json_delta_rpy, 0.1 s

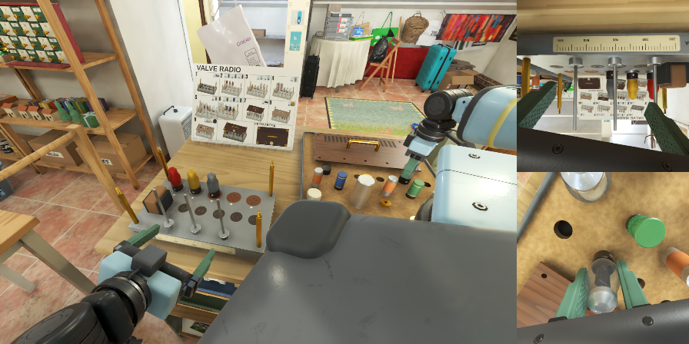R 77 -744 903, 0 0 -100, 22 97 0, 35. L 411 -170 954, 33 -83 -45, 94 26 20, 110. Base. Head -55 40. Camera 163 -70 1320, 44 -63 -64, -82 -57 0

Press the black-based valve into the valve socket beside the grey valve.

{"right": {"position": {"x": 0.3, "y": -0.4, "z": 5.5}, "grip": 0.26}}
